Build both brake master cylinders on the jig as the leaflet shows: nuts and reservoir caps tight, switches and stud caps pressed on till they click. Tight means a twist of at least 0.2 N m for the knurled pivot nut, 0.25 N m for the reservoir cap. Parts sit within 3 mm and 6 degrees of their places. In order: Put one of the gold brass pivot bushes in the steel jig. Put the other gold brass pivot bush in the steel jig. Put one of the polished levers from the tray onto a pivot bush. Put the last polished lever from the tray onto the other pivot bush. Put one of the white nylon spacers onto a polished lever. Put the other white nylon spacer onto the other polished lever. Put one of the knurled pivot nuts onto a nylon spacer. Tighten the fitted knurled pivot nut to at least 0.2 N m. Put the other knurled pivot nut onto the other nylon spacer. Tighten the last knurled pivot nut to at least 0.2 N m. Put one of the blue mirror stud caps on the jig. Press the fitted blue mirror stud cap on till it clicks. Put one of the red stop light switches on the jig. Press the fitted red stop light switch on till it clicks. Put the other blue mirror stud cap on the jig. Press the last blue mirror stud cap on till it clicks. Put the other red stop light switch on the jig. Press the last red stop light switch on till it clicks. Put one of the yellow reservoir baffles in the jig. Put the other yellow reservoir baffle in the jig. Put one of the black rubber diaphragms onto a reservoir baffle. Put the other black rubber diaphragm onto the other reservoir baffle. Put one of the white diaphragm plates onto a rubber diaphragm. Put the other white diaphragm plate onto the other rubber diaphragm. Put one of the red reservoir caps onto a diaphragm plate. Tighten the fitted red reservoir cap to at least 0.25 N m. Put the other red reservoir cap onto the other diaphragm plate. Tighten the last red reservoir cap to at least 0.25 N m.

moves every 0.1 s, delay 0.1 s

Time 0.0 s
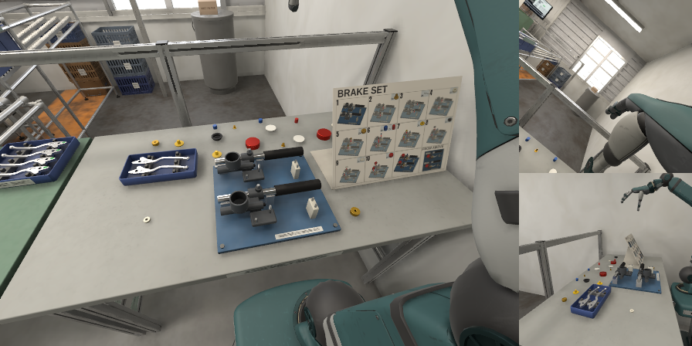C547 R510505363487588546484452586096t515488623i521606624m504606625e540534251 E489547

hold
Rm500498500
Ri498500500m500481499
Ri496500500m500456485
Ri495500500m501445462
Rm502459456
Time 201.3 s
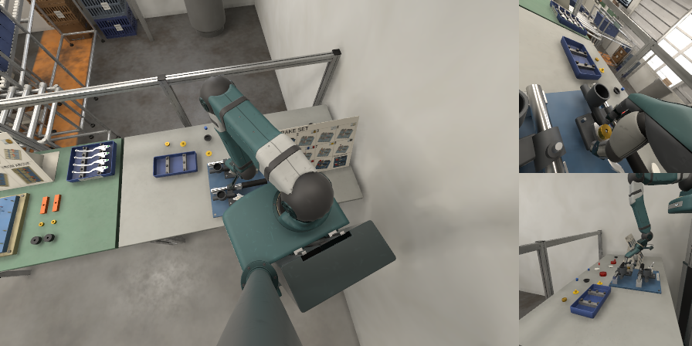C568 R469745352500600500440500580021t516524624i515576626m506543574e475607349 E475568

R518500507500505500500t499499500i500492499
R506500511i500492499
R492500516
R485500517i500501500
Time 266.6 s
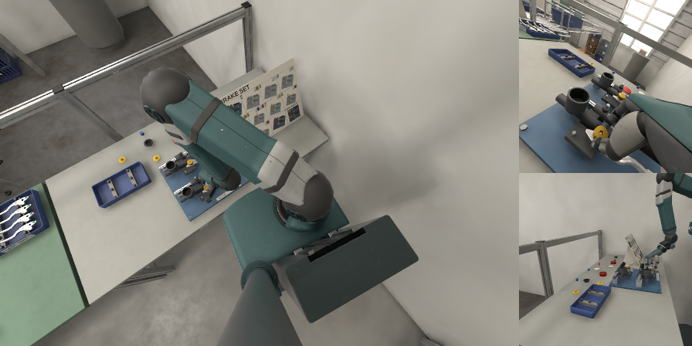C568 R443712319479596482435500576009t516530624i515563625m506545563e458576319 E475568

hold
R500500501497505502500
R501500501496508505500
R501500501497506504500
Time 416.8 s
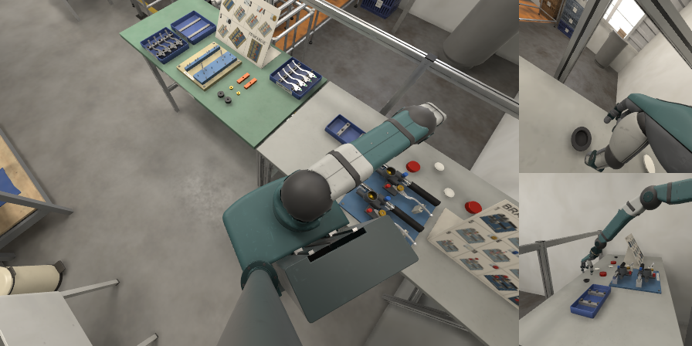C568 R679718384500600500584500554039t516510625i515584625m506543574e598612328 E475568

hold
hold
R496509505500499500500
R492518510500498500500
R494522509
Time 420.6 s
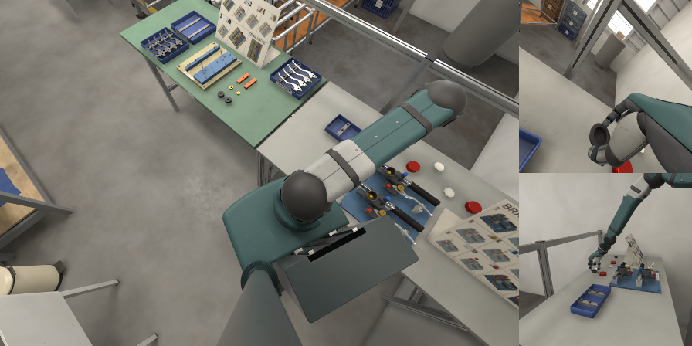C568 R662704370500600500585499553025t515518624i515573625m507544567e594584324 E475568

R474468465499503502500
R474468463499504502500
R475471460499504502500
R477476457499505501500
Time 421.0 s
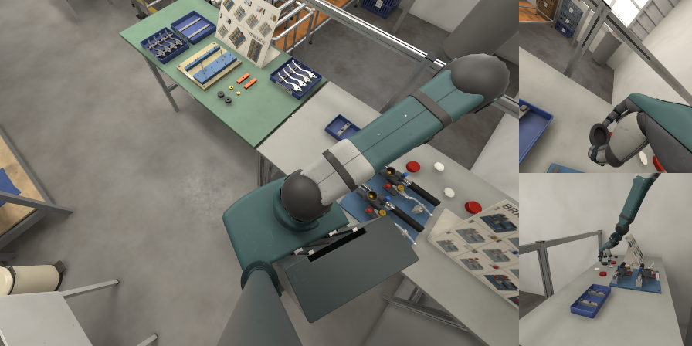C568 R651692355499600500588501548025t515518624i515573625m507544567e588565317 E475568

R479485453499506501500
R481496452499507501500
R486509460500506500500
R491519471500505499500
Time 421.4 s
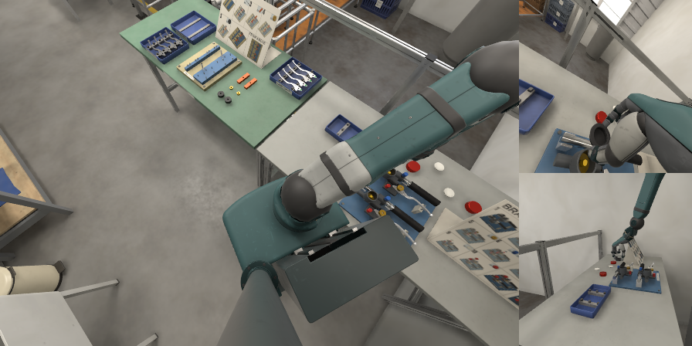C568 R644690339499600500591501541025t515518624i515573625m507544567e586558309 E475568

R496522485500502499500
R499519494500501499500
R500513499
R501508500
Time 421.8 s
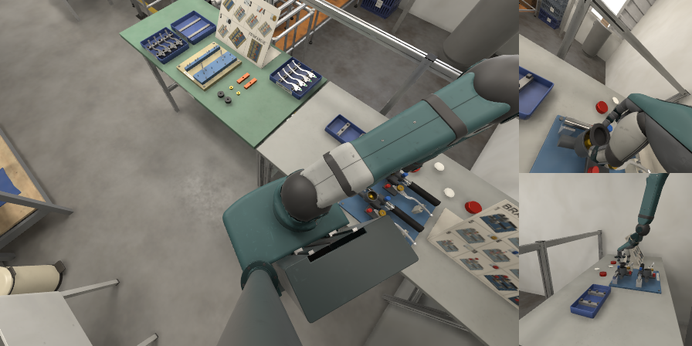C568 R642699335500600500592500539025t515518624i515573625m507544567e590563309 E475568

R501503500
hold
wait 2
R500501500
R501502499
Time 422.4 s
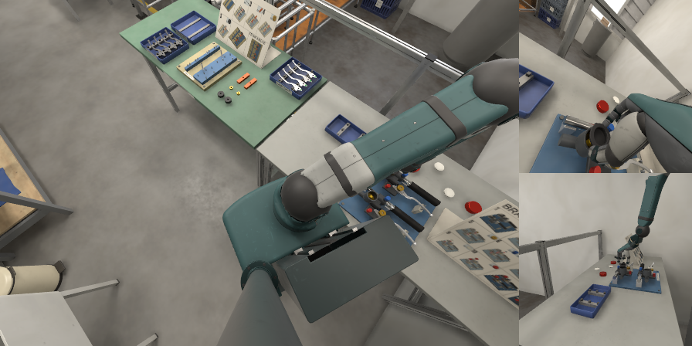C568 R643699335500600500592500539025t515518624i515573625m507544567e591564309 E475568

R501504499
R501505500
R500504500
R500503500
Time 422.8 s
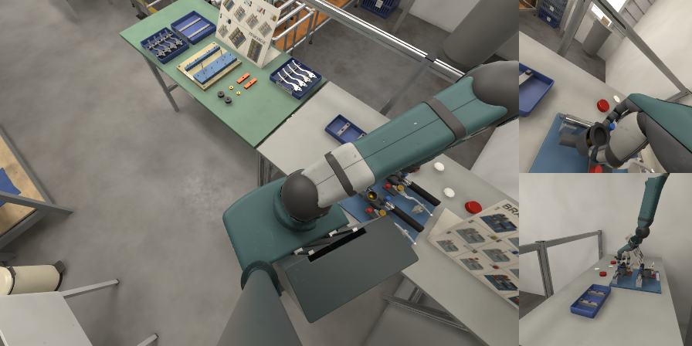C568 R643701335500600500592500539025t515518624i515573625m507544567e592565309 E475568

R500503500
R500504500
R500505500
R500505500
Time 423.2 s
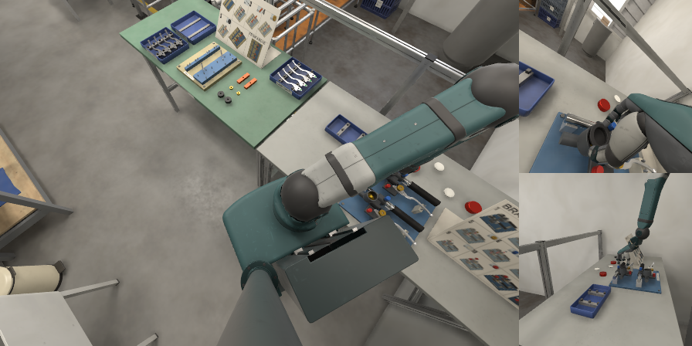C568 R643703335500600500592500539025t515518624i515573625m507544567e593567309 E475568

R500504500
hold
hold
hold
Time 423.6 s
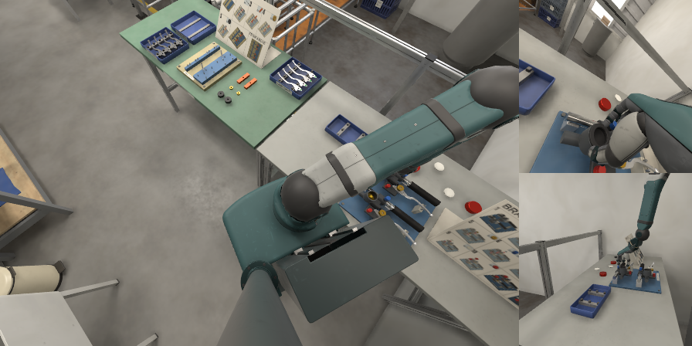C568 R643704335500600500592500539026t515518624i515573625m507544567e593567310 E475568

R501501501
hold
R500502501
R499502501
hold
R498502499
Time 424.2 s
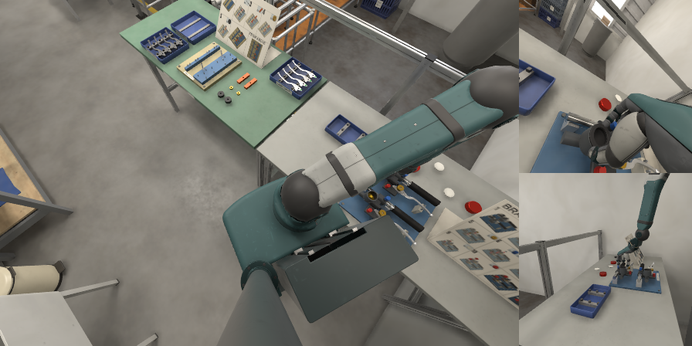C568 R643704335500600500592500539026t514518624i515573625m507544567e593567310 E475568

hold
R499501498
R501501498
R502501498
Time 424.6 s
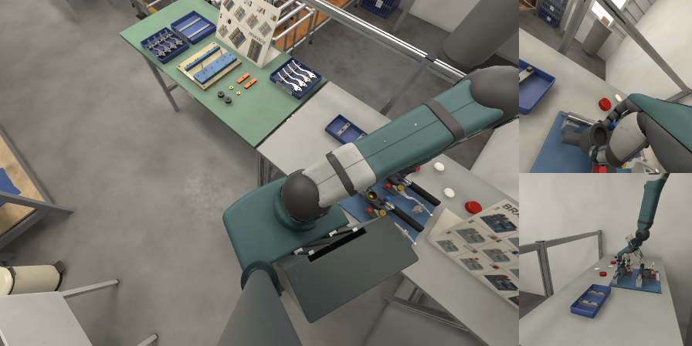C568 R643704334501600500592499539025t515519624i515573625m507544567e593567309 E475568

R502502499
R502502500
R501502501
R500502501
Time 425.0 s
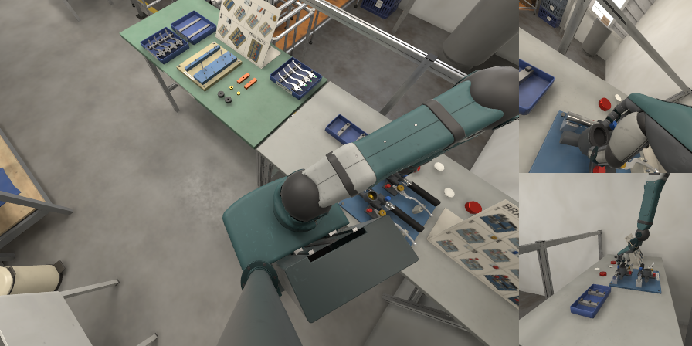C568 R644704335500600500592500539026t515517624i515572625m507544567e594568310 E475568

hold
R499501500
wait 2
Rt500505500i501497500m500500499
Rt500502500i500499500m500500499
Rt500499500i500501500m500500501
Rt500497500i500503500m500500501
Rt500495500i500505500
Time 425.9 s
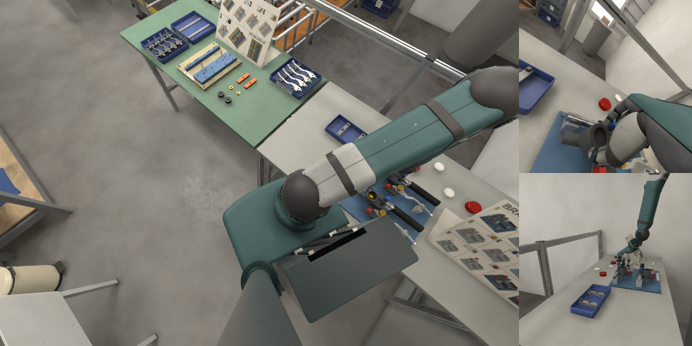C568 R643704335500600500592500539030t515515624i515575625m507544567e593568310 E475568

Rt500494500i500507500m500500503
Rt500497500m500499505
Rm500499505
R500499500m500500504
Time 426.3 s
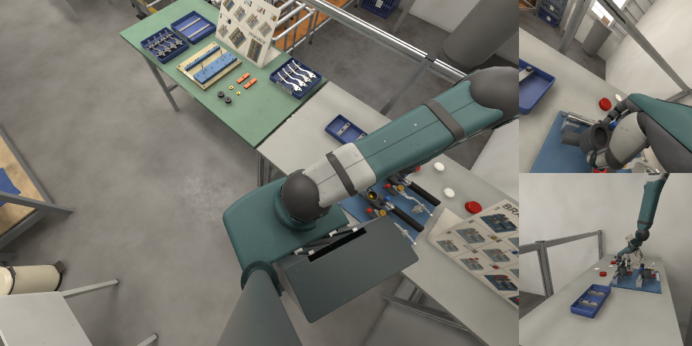C568 R643704335500600500592500539036t515511624i515581625m507543572e593568310 E475568

R499489500
R497479502
R485475512500496500500
R473478522500493500500
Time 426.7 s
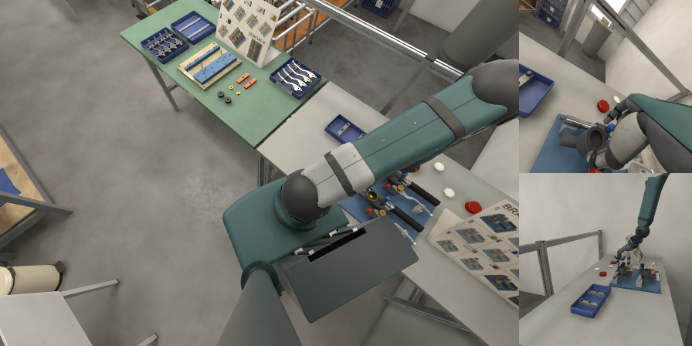C568 R639696338501600500591499542036t515511624i515581625m507544574e589562310 E475568

R466480527500491501500
R464481528499491501500
R463483528499490501500
R463485530500489501500
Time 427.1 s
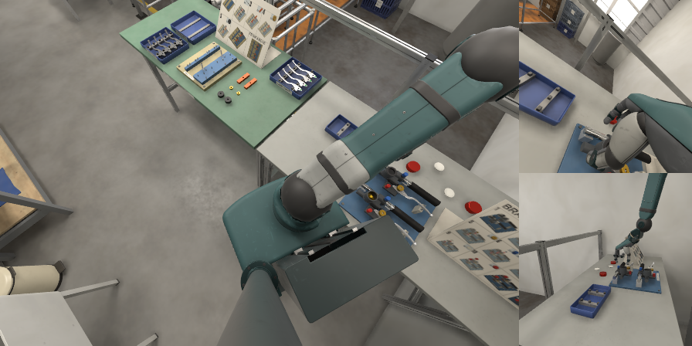C568 R624688349500600499584500555036t515511624i515581625m507544574e579553314 E475568

R463487532500489501500
R462490533500489501500
R462494533501488500500
R463497534501488499500
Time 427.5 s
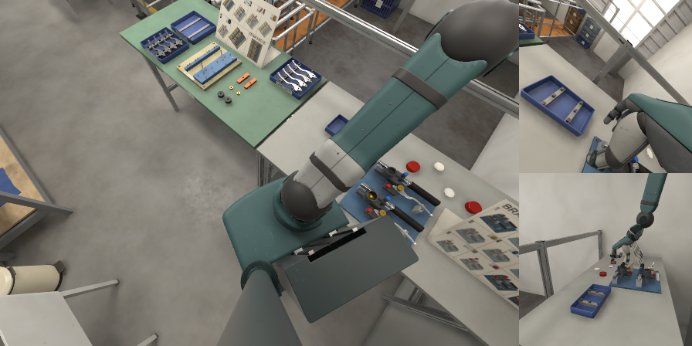C568 R609685362500600500573500568036t515511624i515581625m507544574e570549320 E475568

R463499536501488500500
R465499537500489501500
R470498532500490501500
R476498524500492500500
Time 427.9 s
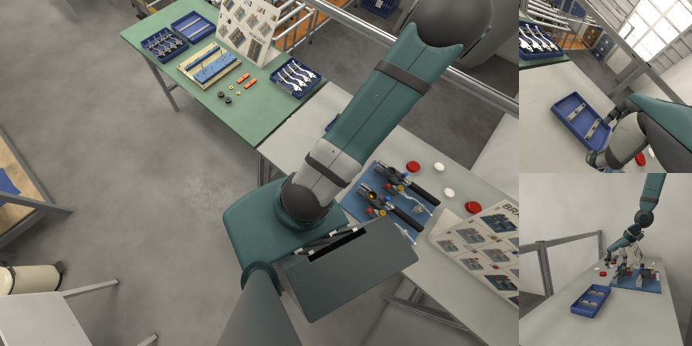C568 R596684375500600499562501579036t515511624i515581625m507544574e563549326 E475568

R486499514
R494500506
R498500502
R499500501500500500500
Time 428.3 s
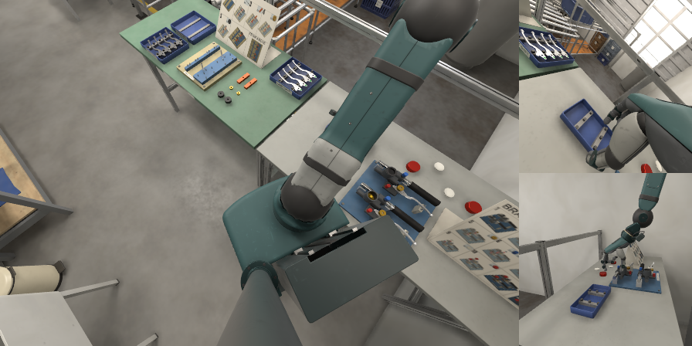C568 R594684378500600500560500580036t515511624i515581625m507544574e561549328 E475568

hold
hold
R500498500
R500491500e500491500
R499483500e500483501
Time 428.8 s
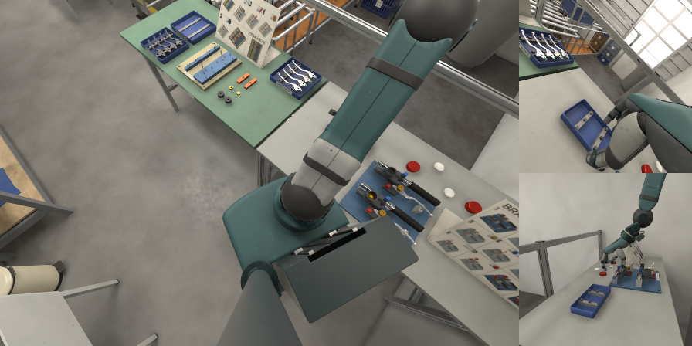C568 R594684378500600500560500580036t515511624i515581625m507544574e560548327 E475568

R500476500e499477500
R500474500e498475497
R500475500e498476498
R500478500e499478499
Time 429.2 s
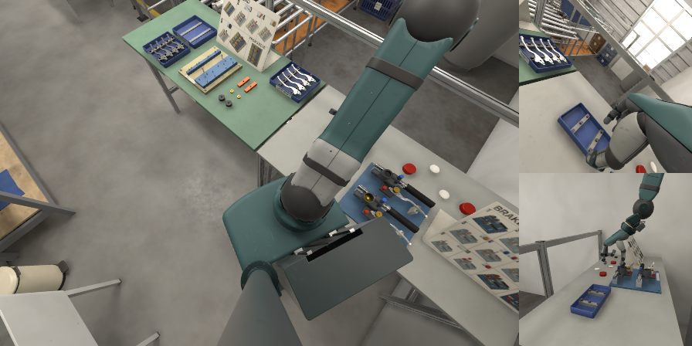C568 R594682378500600500560500580036t515511624i515581625m507544574e560548327 E475568

R500482500e501481502
R500489500e503487504
hold
hold
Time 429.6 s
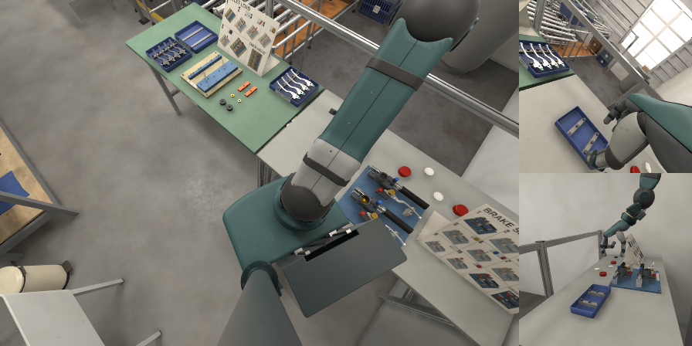C568 R593684378500600500560500580036t515511624i515581625m507544574e561549328 E475568

hold
hold
hold
B498500497
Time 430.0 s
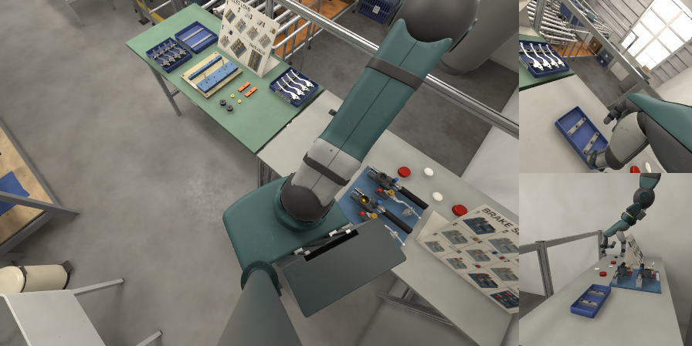C568 R594684378500600500560500580036t515511624i515581625m507544574e561549328 E475568

B493500490
B486500480
B478501469
B471501458
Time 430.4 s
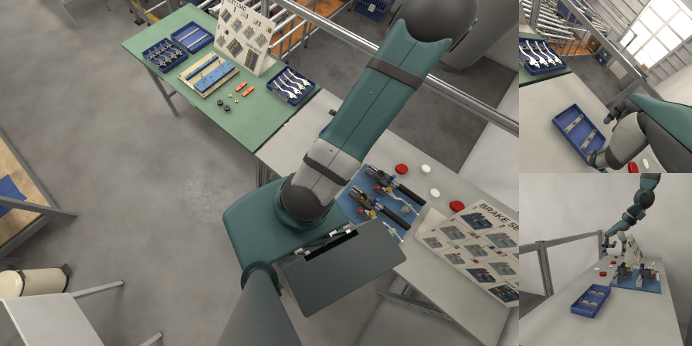C568 R594684377500600500560500580036t515511624i515581625m507544574e563549325 E475568

R501500499 B465502450
R501500499 B460502442
B455503436
B450503430
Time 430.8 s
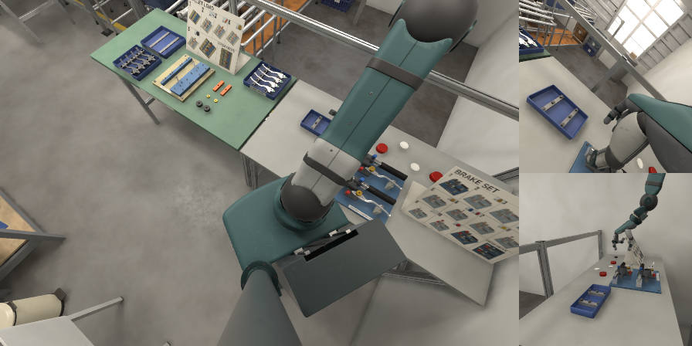C568 R594684377500600499560500580036t515511624i515581625m507544574e561549327 E475568

B446504425
R500499499 B444504421
R500499499 B443504419
B442504418
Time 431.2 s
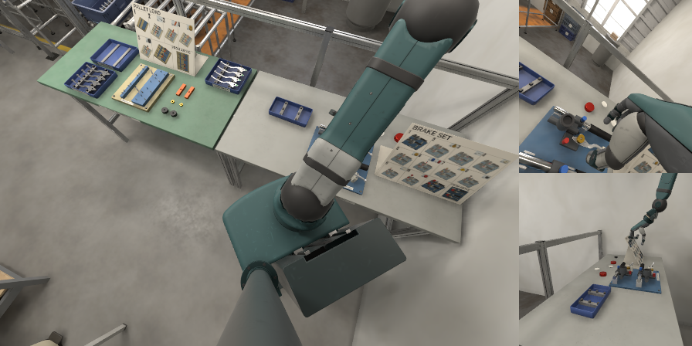C568 R594684377500600500560500580036t515511624i515581625m507544574e561549327 E475568

B442505418
B444505420
B446504425
B449504431
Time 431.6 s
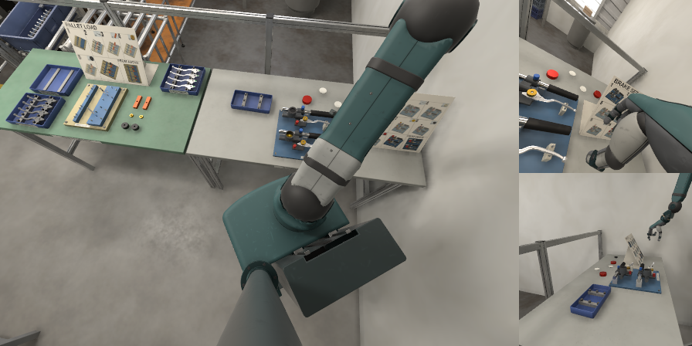C568 R594684378500600500560500580036t515511624i515581625m507544574e560549328 E475568

B453503435
B459503441
R499500501 B464502449
B470502458
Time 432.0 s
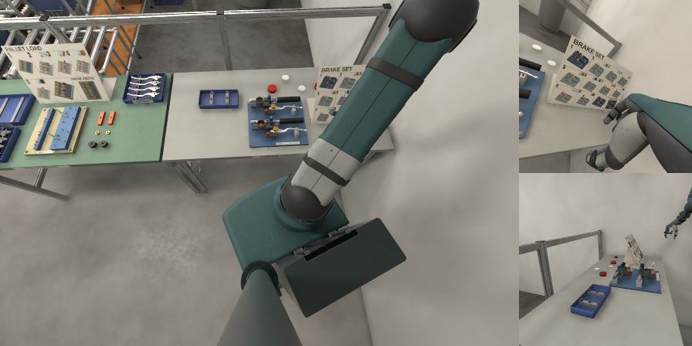C568 R594684378500600500560500580036t515511624i515581625m507544574e562549326 E475568

B476502468
B484501477
R499500501 B491501488
B499501493
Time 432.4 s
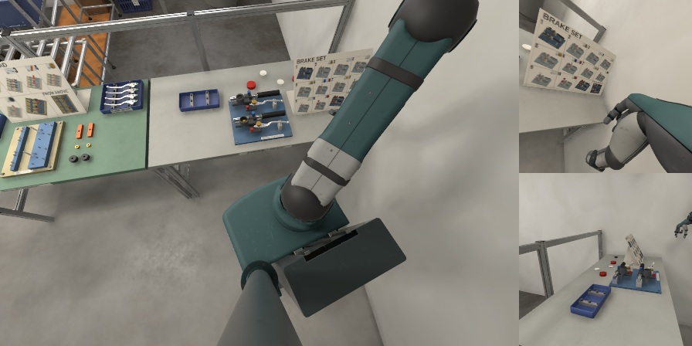C568 R593684378500600500560500580036t515511624i515581625m507544574e560549328 E475568

B508501487
B517501474
B526500458
B535499444
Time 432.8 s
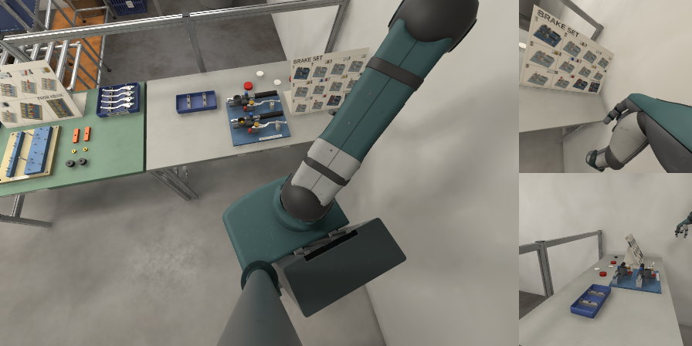C568 R594684378500600500560500580036t515511624i515581625m507544574e561549329 E475568

R501501501 B543498434
B548497427
B552496421
R501500500 B555496418
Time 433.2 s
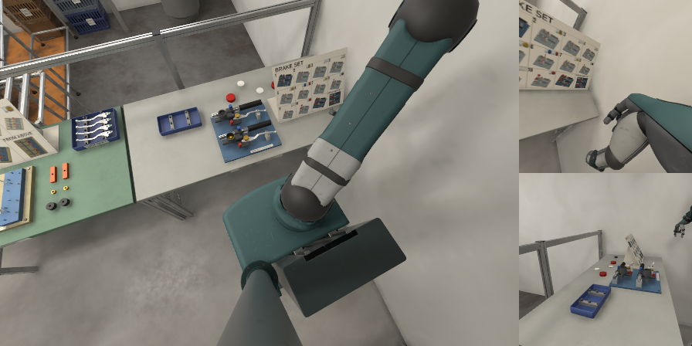C568 R594684378500600500560500580036t515511624i515581625m507544574e561549328 E475568

B556495418
B555495419
B553495423
B548496431
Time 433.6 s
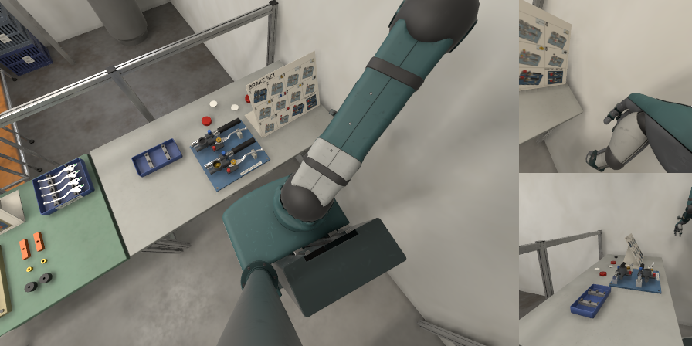C568 R594684377500600500560500580036t515511624i515581625m507544574e562549329 E475568

B542497441
B535497452
R500499499 B527498463
B517498477
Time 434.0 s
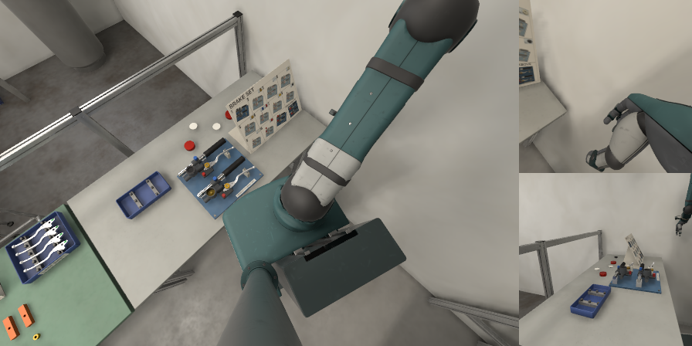C568 R594684377500600500560500580036t515511624i515581625m507544574e561549328 E475568

R500500499 B508499492
R499500498 B509499507
B519499522
B533500537
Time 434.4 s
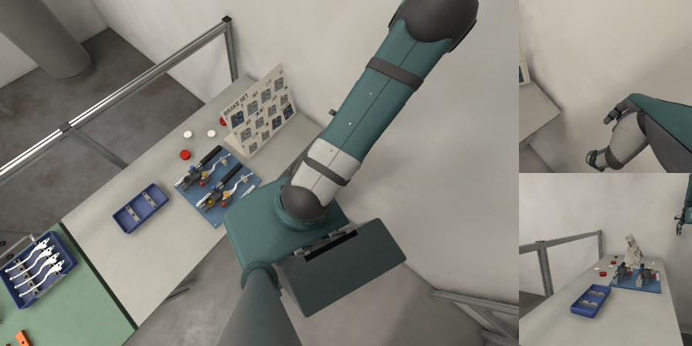C568 R593684378500600500560500580036t515511624i515581625m507544574e559549331 E475568

R498501505 B546501553
R498500503 B555502563
B560503567
B561503569
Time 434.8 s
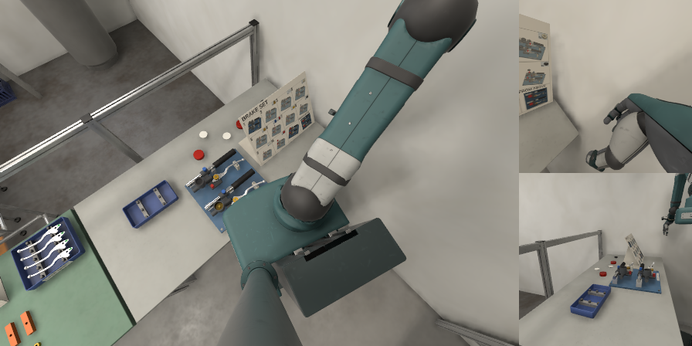C568 R593684378500600500560500580036t515511624i515581625m507544574e560549328 E475568

R499500500 B558503565
B550502557
B540502545
R501499497 B526501531
